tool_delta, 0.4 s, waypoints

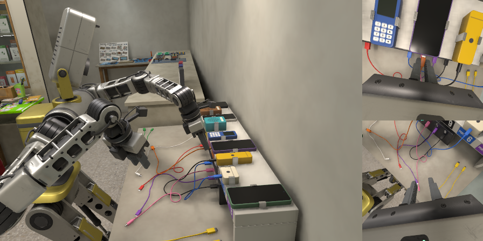R -140 385 661, 25 88 39, 85 0 -53, 30. L 66 455 880, 36 93 2, 5 0 -100, 11. Base. Camera 610, -2 37 93, 100 6 0

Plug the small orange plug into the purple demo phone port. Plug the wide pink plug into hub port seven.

R500500500 L507500503500501500489 B500500500
